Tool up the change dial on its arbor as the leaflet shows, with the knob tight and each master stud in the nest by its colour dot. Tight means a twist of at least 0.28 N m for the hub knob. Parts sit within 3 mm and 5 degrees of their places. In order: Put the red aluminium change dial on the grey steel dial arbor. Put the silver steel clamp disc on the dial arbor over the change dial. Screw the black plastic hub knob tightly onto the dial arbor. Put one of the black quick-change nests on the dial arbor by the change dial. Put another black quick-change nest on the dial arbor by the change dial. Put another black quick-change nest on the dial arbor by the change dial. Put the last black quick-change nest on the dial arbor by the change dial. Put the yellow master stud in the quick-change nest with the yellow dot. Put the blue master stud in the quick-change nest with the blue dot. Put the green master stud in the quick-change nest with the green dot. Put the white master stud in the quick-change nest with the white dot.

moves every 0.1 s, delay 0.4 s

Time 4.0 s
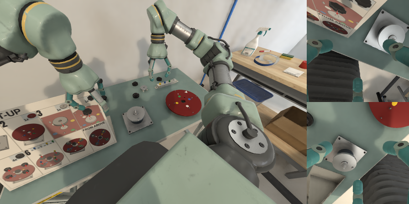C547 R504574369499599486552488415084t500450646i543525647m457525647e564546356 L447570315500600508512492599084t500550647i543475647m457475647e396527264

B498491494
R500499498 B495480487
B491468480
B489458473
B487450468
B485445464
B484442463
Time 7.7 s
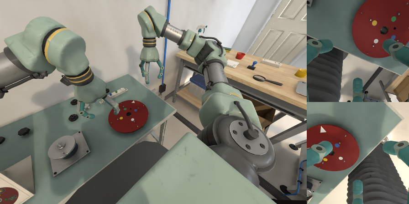C547 R494579369500599483577489437084t500450646i543525647m457525647e558544357 L452579316500599513475488596084t500550647i543475647m457475647e397536267

R466518500496450513500 L515534499506446488500e503528502
R466518500496450514500 L512535498506446487500e500521499
R467519499496450514500 L508536498506446486500e499522497
R468521500496451515500 L505537498506447485500e497522495
R472525500495451516500 L503535498506451486500e497527494
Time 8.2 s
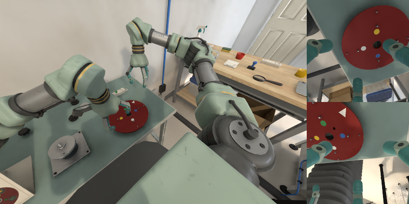C547 R480587370500597475600501503084t500450646i543525647m457525647e546545359 L459594316500598521413490549084t500550647i543475647m457475647e400554271

R476529500495451516500 L502532498505457487500
R483532500495451517500 L501528498504468490500
R488534499496453517500 L501524498503478493500
R493533499496457517500 L500516498502488496500
R496532498497463515500 L501508498
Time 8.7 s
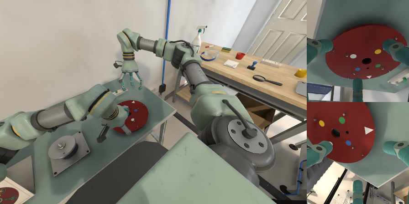C547 R467597371500595469571522567084t500450646i543525647m457525647e533547360 L462609316500596530403507477084t500550647i543475647m457475647e399563271

R498528499498473511500
R499525499499483507500
R499517499499491504500
hold
R500501498
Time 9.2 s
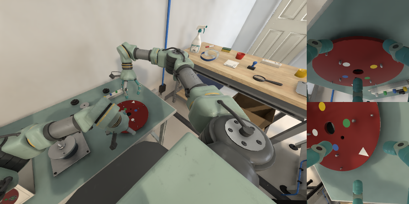C547 R463611371500593463513537592084t500450646i543525647m457525647e526553360 L462617316500595533413516453084t500550647i543475647m457475647e400573268

hold
hold
hold
hold
hold
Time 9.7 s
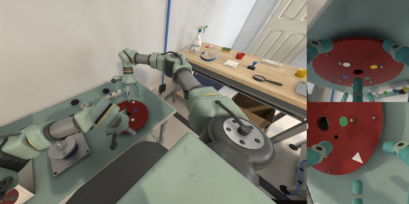C547 R463617371500592461500539592084t500450646i543525647m457525647e525557359 L462617316500595533413516453084t500550647i543475647m457475647e400573268

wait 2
R500503498 L500503500
R500508499 L500508500
R500515499 L500515500
R500519499 L500519499
R500520498 L499520500
R500518497 L499519500
R500513496 L500514501
R500508494 L500509503
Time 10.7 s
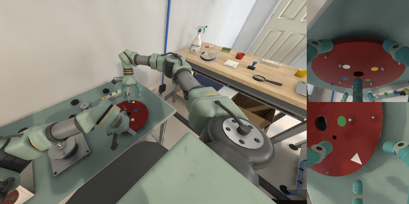C547 R463619371500592462500538592084t500450646i543525647m457525647e525558359 L463619316500595533413516453084t500550647i543475647m457475647e400575268

R500504491 L500504506
R501501489 L500501508
R501499489 L500499508
R500498489 L500498508
R500498490 L500498507
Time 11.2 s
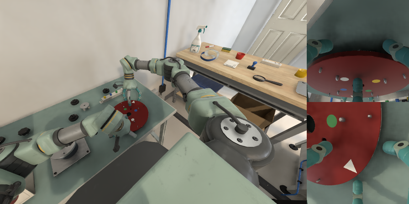C547 R462627371500592461500539592084t500450646i543525647m457525647e524562359 L462627317500595533413516453084t500550647i543475647m457475647e401580267

R500498491 L500498506
R500498493i499498500
Ri499496500 L500497503t500496500i496501500m504502500
Ri498495500m502496500 Lt500492499i491503499m508505499
Ri498494500m502495500 Lt500487499i485506498m513508498
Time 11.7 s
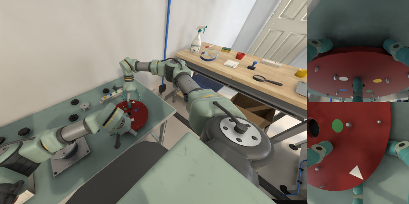C547 R463627367500592462500538592086t500450646i544527647m456526647e526563359 L462628321500595532413516453085t500552647i544475647m457475647e402581268

Ri498493500 Lt500486499i484507498m514509498
Ri498492500m503494500 Lt500488499i487505499m509506499
R500495496i498491500m503493500 L500496502t500492499i492502499m503502500
R499492496i497490500 L500492502t500494500i494500500m500501501
R500485495500501500500i497490500m503492500 L499486502500502500500t500496500i496500500m498500501
R501476495500503500500i497489500e503493501 L497476501500504500500t500496500i497499500m497499501
